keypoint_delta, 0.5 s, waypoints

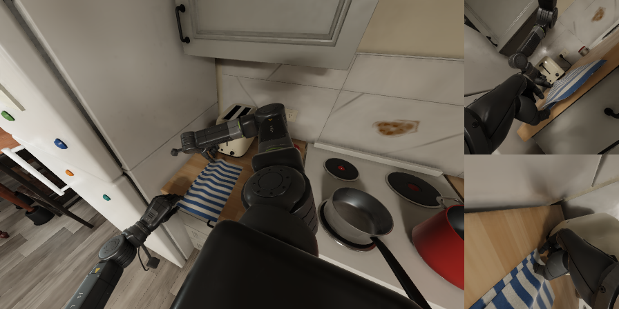R -95 542 574, 40 92 2, -2 -1 100, 13, tips 15 27 124, 15 67 125, 6 43 74, -10 41 65, -22 40 59. L -207 548 325, 32 62 72, -40 77 -49, 13, tips 15 -27 124, 15 -67 125, 6 -43 74, -10 -41 65, -21 -39 59. Camera 563, 0 67 74, 100 0 0

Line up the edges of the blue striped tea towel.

R500493500499500503499500494t500500500i500500500m500500500r500500500l500500500 L496499492499502498499502499t500500500i500500500m500500499r500501501l501499499
